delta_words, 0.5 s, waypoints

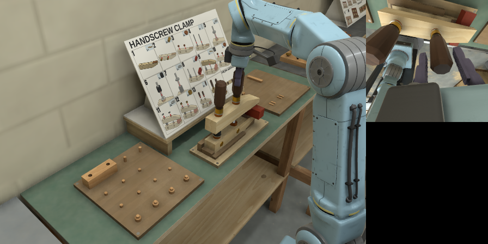R 161 445 851, 0 100 0, 30 0 95, 43. Base. Camera 665, 0 57 82, 100 0 0

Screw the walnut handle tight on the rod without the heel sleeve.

R right 17 away 5 ccw 54
